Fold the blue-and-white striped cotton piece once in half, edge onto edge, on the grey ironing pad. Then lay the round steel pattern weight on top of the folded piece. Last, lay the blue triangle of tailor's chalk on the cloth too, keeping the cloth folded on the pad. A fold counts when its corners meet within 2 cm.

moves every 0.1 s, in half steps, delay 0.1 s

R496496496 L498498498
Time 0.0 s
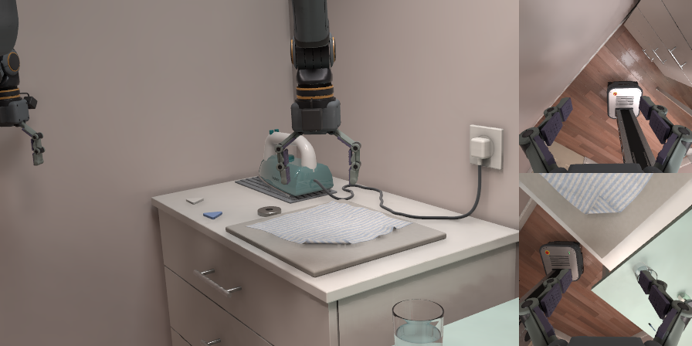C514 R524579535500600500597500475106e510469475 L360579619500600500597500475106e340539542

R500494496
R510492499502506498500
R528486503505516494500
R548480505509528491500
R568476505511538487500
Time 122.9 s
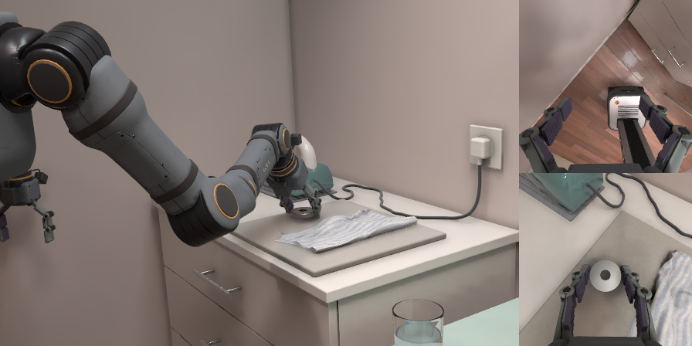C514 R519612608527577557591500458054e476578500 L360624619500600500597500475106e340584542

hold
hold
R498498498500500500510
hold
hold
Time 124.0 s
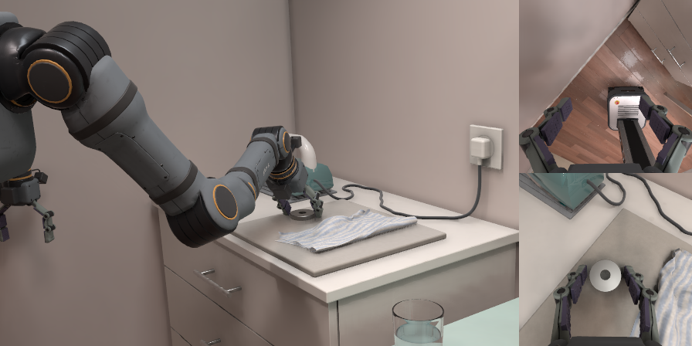C514 R519612608527577558591500458064e476578499 L360624619500600500597500475106e340584542

R524438482500504500500
R549430473498512502500
R580442462493526505500
R603462458491536509500
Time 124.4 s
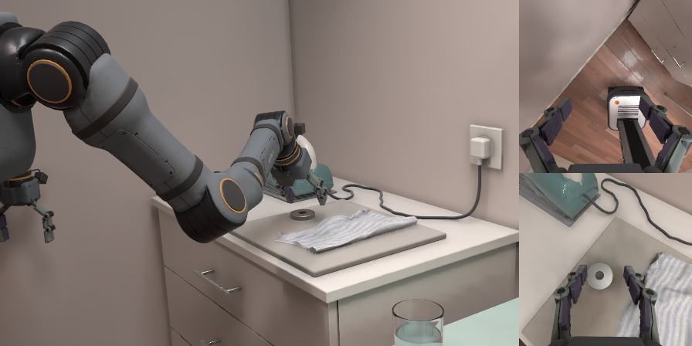C514 R523603606528577557590500456064e480575498 L360624619500600500597500475106e340584542

R617480454491542509500
R619490452491542507500
R618498450491542507500
R616506447491540507500
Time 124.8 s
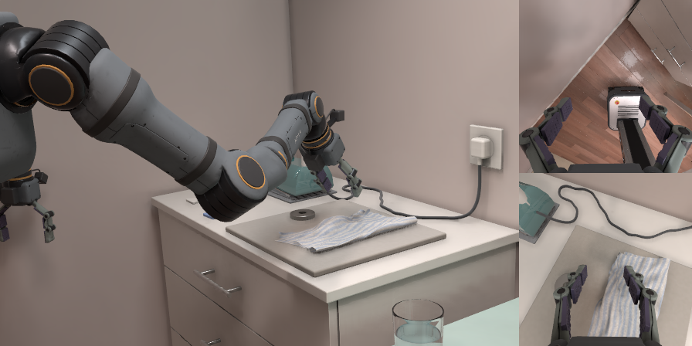C514 R543598598535582545577502436064e488568500 L360624619500600500597500475106e340584542

R614512447491540507500
R610516449491538505500
R593516457492532503500
R572512467494524503500
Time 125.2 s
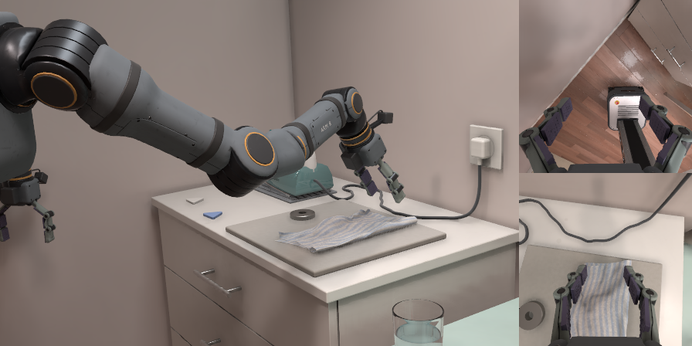C514 R566601589541587530557501418064e493557509 L360624619500600500597500475106e340584542

R540506480496516502500
R515500489
hold
hold
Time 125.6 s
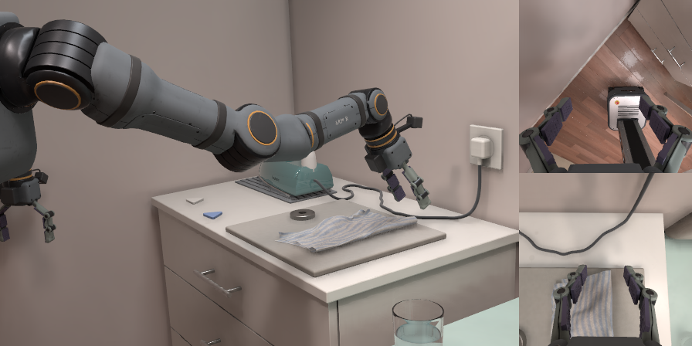C514 R574602585541588524549500413064e493553514 L360624619500600500597500475106e340584542

hold
hold
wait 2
R494496497
hold
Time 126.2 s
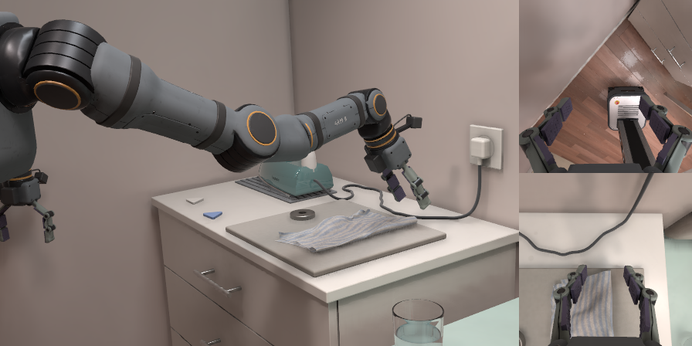C514 R574602586542588523549500413064e493553513 L360624619500600500597500475106e340584542

hold
R496496496
hold
hold
R498504496500500498460
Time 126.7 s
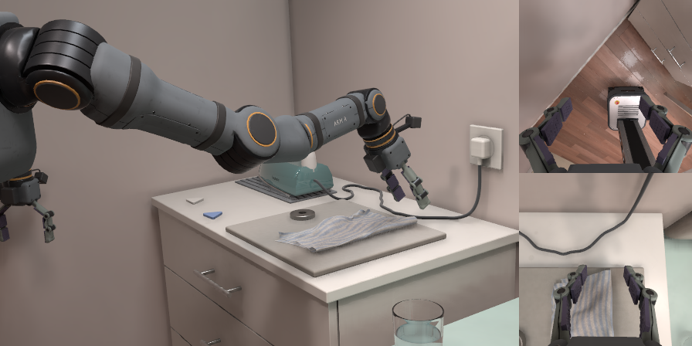C514 R574602585542588524549500413064e493553513 L360624619500600500597500475106e340584542

R498512496500498498460
R498518496500498498460
R498520496502500500460
R498518496502500500460
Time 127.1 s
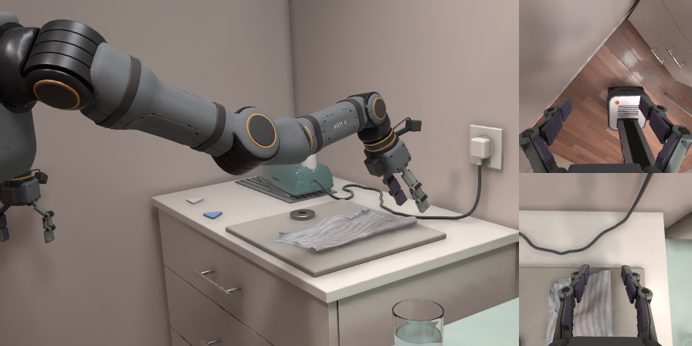C514 R574605585542587524550500413044e493554513 L360624619500600500597500475106e340584542

R499516494500500500463
R499512494
R499510494
R499508490
